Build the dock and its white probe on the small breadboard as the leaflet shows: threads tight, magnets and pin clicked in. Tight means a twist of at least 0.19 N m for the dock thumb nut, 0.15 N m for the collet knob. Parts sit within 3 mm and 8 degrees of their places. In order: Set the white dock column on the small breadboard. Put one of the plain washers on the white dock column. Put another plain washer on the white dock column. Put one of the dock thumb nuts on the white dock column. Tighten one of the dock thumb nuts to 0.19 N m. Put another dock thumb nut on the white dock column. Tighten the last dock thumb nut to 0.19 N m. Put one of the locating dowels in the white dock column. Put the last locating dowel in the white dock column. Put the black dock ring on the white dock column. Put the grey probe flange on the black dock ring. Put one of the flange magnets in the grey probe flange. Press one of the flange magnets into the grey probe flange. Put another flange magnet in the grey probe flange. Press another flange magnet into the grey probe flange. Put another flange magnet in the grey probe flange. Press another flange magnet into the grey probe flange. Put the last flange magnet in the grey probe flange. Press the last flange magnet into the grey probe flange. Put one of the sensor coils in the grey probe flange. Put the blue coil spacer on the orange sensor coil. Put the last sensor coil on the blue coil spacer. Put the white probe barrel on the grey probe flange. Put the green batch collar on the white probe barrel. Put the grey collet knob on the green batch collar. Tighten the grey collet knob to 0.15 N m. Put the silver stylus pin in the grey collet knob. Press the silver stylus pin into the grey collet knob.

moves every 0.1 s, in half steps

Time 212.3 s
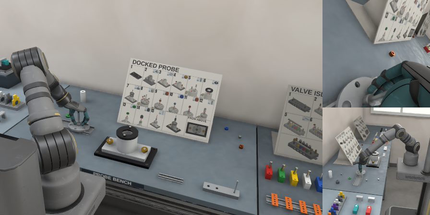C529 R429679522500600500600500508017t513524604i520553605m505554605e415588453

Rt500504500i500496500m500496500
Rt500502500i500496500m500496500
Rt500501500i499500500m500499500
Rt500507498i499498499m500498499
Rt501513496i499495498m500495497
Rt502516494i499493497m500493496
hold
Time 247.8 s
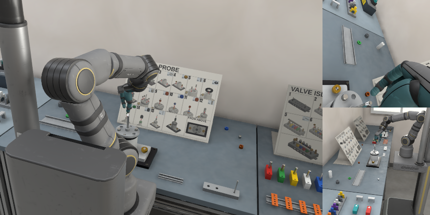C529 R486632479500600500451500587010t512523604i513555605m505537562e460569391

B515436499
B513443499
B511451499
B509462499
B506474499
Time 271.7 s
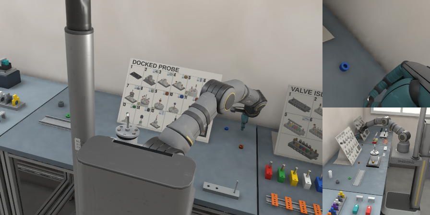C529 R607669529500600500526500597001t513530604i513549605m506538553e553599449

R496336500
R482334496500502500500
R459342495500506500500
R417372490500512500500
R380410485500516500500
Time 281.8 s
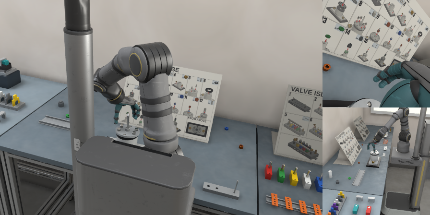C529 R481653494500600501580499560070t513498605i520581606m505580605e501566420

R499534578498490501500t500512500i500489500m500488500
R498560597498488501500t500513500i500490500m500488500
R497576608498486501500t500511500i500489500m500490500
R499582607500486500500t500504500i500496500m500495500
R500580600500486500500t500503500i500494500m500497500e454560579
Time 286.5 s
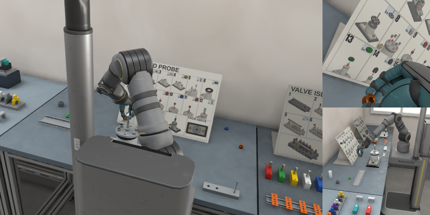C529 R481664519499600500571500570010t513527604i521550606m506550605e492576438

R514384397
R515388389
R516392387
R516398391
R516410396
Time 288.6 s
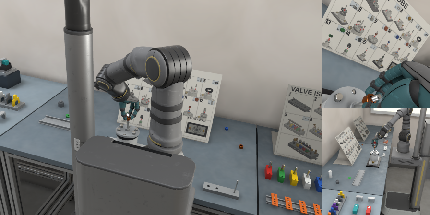C529 R484645486497600500571502570009t513528604i521549606m505550605e511563409

R502556499
R500536500t499510497i498493498
hold
R503506501
R503502501
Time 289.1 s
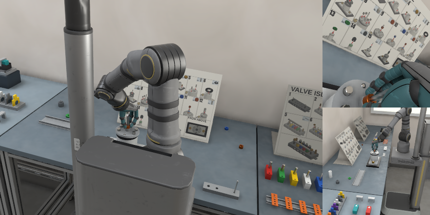C529 R484654486497600501571502570009t512528604i520549606m505550605e508563412

hold
hold
hold
Rt501508497i499495498m500496498
Rt500503499i500498499m500499499
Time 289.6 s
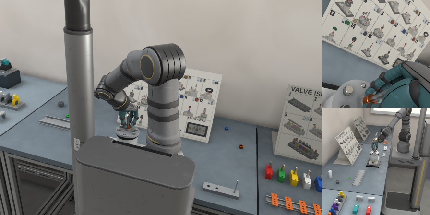C529 R484654486497600501571502570009t512527604i520549606m505550605e508563412

Rt500499500i500501500m500501500
Rt500499500i500502500m500502500
Rt500498500i500502500m500502500
Rt500498500i500503500m500503500
Rt500495500i500507500m500506500
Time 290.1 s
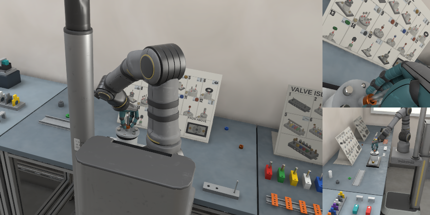C529 R484654486497600500571502570015t512524604i521552606m505552605e508563412

Rt500494500i499509500m500507500
Ri499506500
Rt501498500
hold
Rm501501500
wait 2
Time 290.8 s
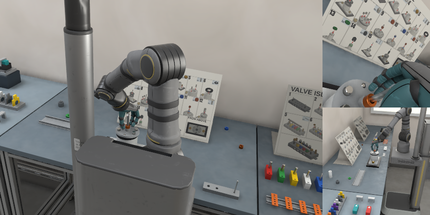C529 R484654486497600500571502570028t513519604i520559606m506560605e508563412

R503480501
R503460501
R503434501
R502422499
R500422500
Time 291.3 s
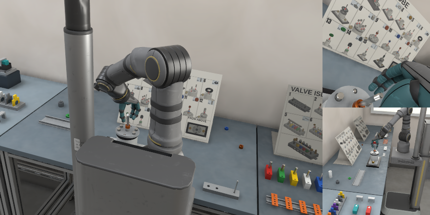C529 R484646486497600501571502570028t513519604i520559606m506560605e511563409

R502432499
R503454501
hold
hold
hold
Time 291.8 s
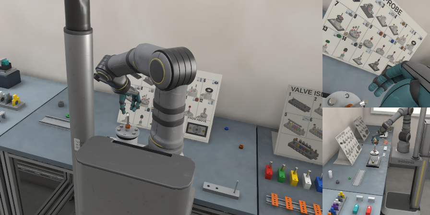C529 R484637485497600500571502570028t513519604i520559606m506560605e514563406

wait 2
Rt500497501i500505501m499496498
Rt500488502i498514502m499486489
Rt500478500i497523500m499480475
Rt500475498i496523497m500482464
Rt500481497i495515496
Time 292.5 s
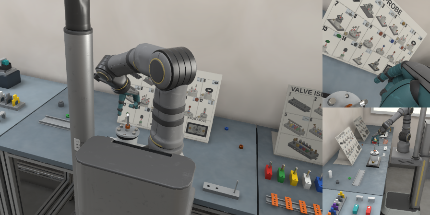C529 R484638485497600500571502570048t513500605i517581606m504539580e514563406

hold
Rm500499495
Rm500500496
hold
hold
hold
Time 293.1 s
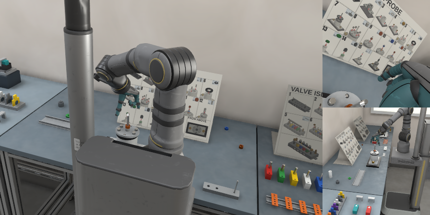C529 R484638485497600500571502570061t513489603i513589604m505537563e514563406

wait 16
R504496503t500501500i499499501
R516484509501500502500t500506501i499488502
R537470518504498503500t500511501i500482501
R575466537506498506500t500515501i500486501
R608472553509498509500t500513500i500490500
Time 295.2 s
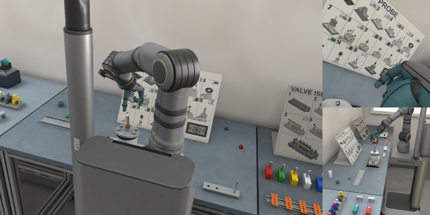C529 R490634489495600502570502571039t513502605i513572605m505537563e516563404

R636484565511498512500t500512500i500489500
R649492574514498513500t500513500i500490500
R656496574514496513500t500504500i500498500
R660496577514496513500t500508499i500495499m500500498
R660498577514496513500t500501500i500498500m501500500
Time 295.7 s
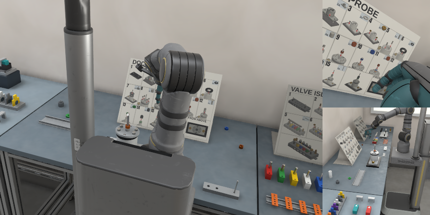C529 R518632502486599509569503573021t513515604i513562605m505537562e519563402

R660498577514498513500t500503500m500500501
R658498578514498513500i500498500m500500501
R657496576516498512500t500501500i500499500
R660496577516498509500t500502500i500497500
R663494578516498509500i500501500
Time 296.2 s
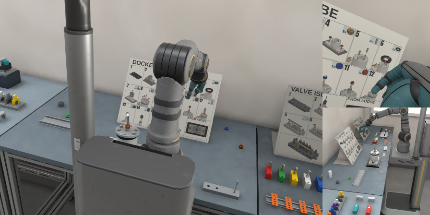C529 R548632517476596517567503574018t513517604i513559605m505536562e515564416

R665496581517498511500t500501500i500501500
R663498582517498511500
R660502581517498514500
R658502581517496514500
R658506581517496514500
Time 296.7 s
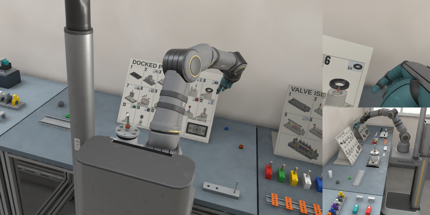C529 R579631532469592525566502575018t513518604i513561605m505536562e523574441

R654516578517496514500
R635552568514498513500
R609592554513498511500
R571632534509498509500
R538656520
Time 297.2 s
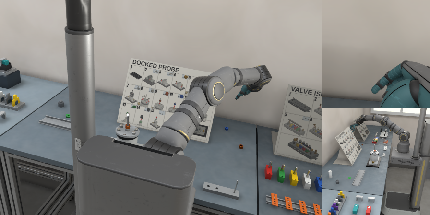C529 R602644543463587531564501576018t513518604i513561605m505536562e545597454

R514664508
R504662503
R500638500
R500610500
R500570500
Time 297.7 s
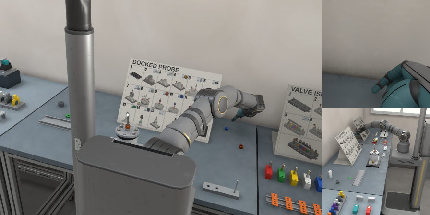C529 R603672544462587532564500577018t513518604i513561605m505536562e551609456

R498536501
hold
hold
hold
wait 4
R497498499
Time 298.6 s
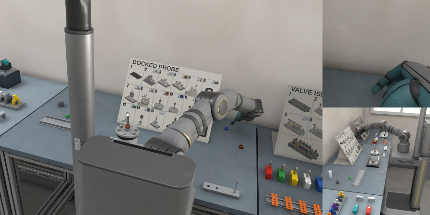C529 R603675544462587532564500576018t513518604i513561605m505536562e551611456

hold
hold
hold
hold
R489512497
R479526495
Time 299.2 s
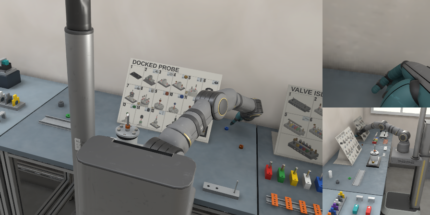C529 R602676543462587532564500577018t513518604i513561605m505536562e551610456

R469538497e483490507
R466544500
R471540505
R481534506
R489520506
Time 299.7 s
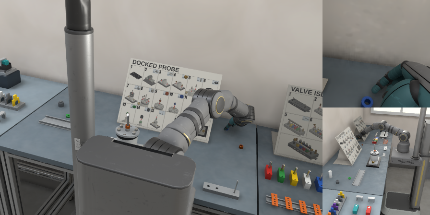C529 R596683544462587532564500576018t513518604i513561605m505536562e549610457

hold
hold
R500500500
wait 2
Rt500505500i500495500
hold
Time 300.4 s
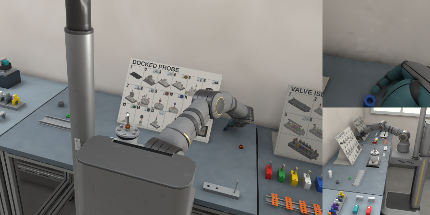C529 R596684544462587532564500576015t513520604i513559605m505536562e549611458

Ri500495500
Rt500504500i500495500
Rt500504500i500495500
Ri500494500
Rt499504500i500494500
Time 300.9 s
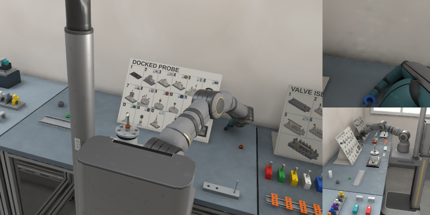C529 R596684544462587532564500576007t513525605i513552606m505536562e549611458

Rt500501499i500497499
Rt500506498i501494497m500500498
Rt501507498i501494497m500500497
Rt501508498i501494498
Rm500500497
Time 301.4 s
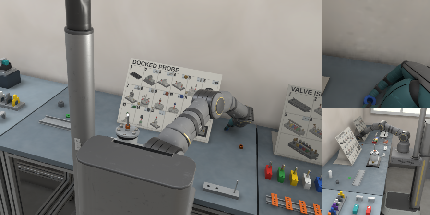C529 R596684544462587532564500576005t513525604i513551605m505537560e549611458

hold
Rm500500497
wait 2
R499474498m500500498
R495450491500498500500
R479430461500486500500
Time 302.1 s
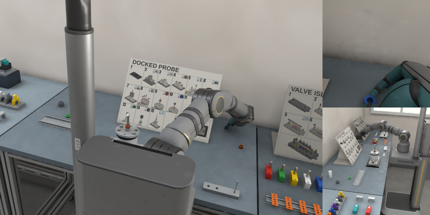C529 R596683544462587532564500576005t513526604i513551605m505537556e548609457

R457426425500472500500
R439432392500460500500
R428436371500452500500
R421444363498448501500
R419446360498446501500
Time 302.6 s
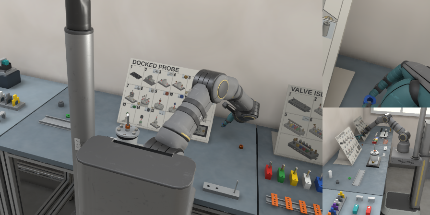C529 R585669525456587523545499589005t513526604i513551605m505537555e545589446

R415448360498444501500
R411446362499442503500
R402444369499440503500
R393444378497440504500
R381442394496438502500
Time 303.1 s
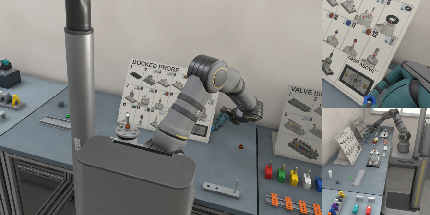C529 R567658499451587506510499600005t513526604i513551605m505537555e538574432

R370442407496438502500
R360442426498436501500
R350442442498436501500
R342442461498438501500
R337444477498440501500
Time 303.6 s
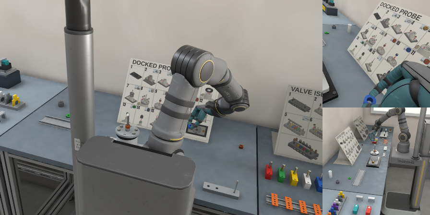C529 R540647485453587485469500595005t513526604i513551605m505537555e526566421

R334444492498442501500
R334446504498444501500
R332448509498444501500
R334450513499446503500
R338454513499448503500
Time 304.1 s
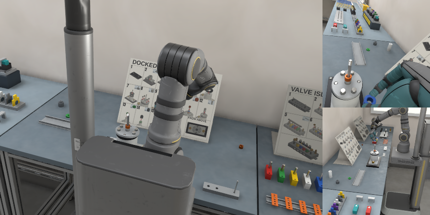C529 R508637484462587468436501577005t513526604i513551605m505537555e517564416

R347462512499452503500
R376484510501460502500
R411506508501472502500
R450516504501484502500
hold
